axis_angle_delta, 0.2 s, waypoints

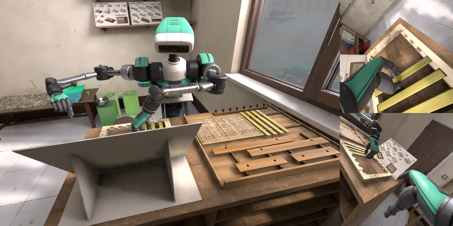R 413 -557 111, 38 30 -87, 69 54 48, 72, tips 15 -12 123, 15 105 124, 6 44 74, -10 40 66, -21 39 60. L 516 -195 30, 1 15 -99, -8 99 15, 15, tips 15 -31 124, 23 -62 125, 6 -62 125, -10 -43 56, -22 -42 51. Base. Camera 1113 -103 476, -87 5 -49, 8 100 -4

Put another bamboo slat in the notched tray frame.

right position: 0.0 0.1 0.0; gripper: 7.2; thumb: 0.0 0.0 0.0; index: 0.0 0.0 0.0; middle: 0.0 0.0 0.0; ring: 0.0 0.0 0.0; little: 0.1 0.0 0.0
left position: 0.1 0.3 -0.5; rotation: -1.00 -0.09 0.00 8.7; gripper: 0.1; thumb: 0.1 -1.3 -0.4; index: -0.1 0.7 -0.2; middle: -0.1 0.6 -0.3; ring: 0.0 0.1 0.0; little: 0.1 0.1 0.0
base: 0.0 0.0 0.0
